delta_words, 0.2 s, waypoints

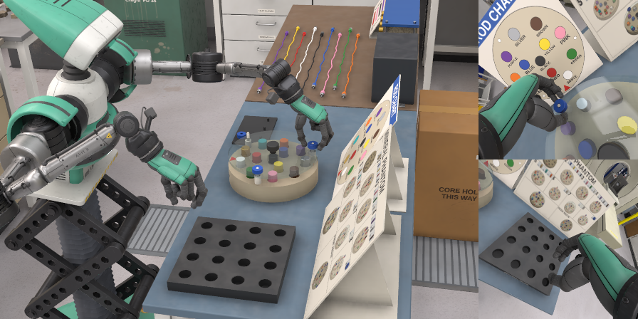R -166 858 1257, 0 100 0, 98 0 -19, 31, tips 15 24 124, 23 70 125, 6 70 125, -10 40 66, -22 39 59. L 153 947 1637, -1 100 0, -94 -1 33, 30, tips 15 -25 124, 24 -71 125, 6 -70 125, -10 -40 66, -22 -39 60. Base. Camera 1039, -3 52 86, 100 5 0

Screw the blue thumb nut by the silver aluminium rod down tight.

R right 0 close 1t500500500i500500500m500500500r500500500l500500500 L up 1 near 1 ccw 28 close 2t500497500i500501501m500502500l500500500 B500500500
